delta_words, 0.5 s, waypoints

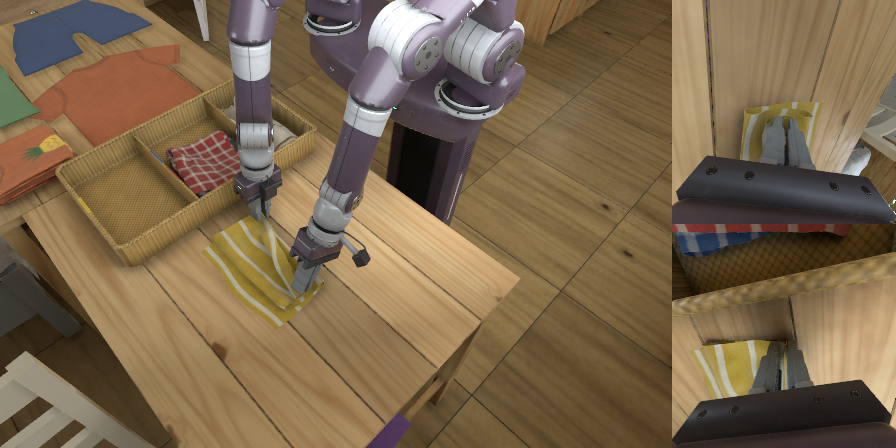R -179 812 659, -8 99 -8, 72 12 69, 14. L -73 799 460, -36 87 -34, -63 -50 -60, 8. Base. Camera 831, 0 79 61, 100 1 0

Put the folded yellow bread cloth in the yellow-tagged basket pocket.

R near 1 tipaway 0 close 4 L down 1 near 1 open 1 B500500500
